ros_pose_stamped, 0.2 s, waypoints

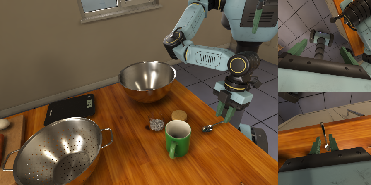R 506 -99 35, 13 -11 -98, 66 75 1, 28. L 360 9 308, 0 0 -100, 0 -100 0, 110. Camera 1035 -167 511, -73 -36 -58, -37 92 -11
right_pose: {position: {x: 0.5055, y: -0.0991, z: 0.0351}, orientation: {x: 0.353, y: 0.931, z: -0.028, w: 0.083}}
right_gripper: {position: 0.0277}
left_pose: {position: {x: 0.3603, y: 0.0090, z: 0.3077}, orientation: {x: 1.000, y: 0.000, z: 0.000, w: 0.000}}
left_gripper: {position: 0.1100}

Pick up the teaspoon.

right_pose: {position: {x: 0.5071, y: -0.0991, z: 0.0269}, orientation: {x: 0.353, y: 0.932, z: -0.028, w: 0.083}}
left_pose: {position: {x: 0.3603, y: 0.0089, z: 0.3077}, orientation: {x: 1.000, y: 0.000, z: 0.000, w: 0.000}}
